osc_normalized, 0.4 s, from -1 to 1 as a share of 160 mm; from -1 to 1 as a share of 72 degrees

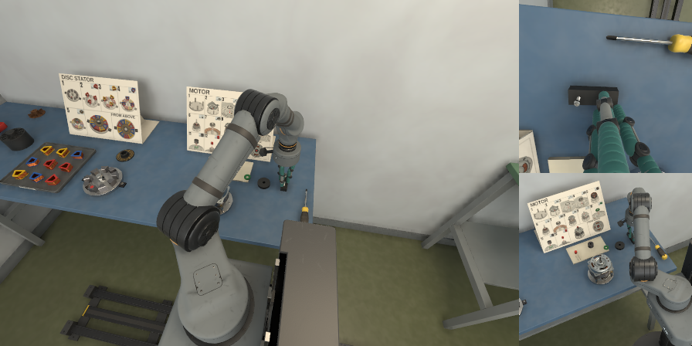R -34 -534 47, -1 0 -100, -73 69 1, 22. Base. Camera -46 93 816, 12 -64 -76, -98 -18 0

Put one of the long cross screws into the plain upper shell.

[0.000, 0.000, 0.000, 0.002, -0.007, 0.000, 0.87, 0.000, 0.000, 0.000]
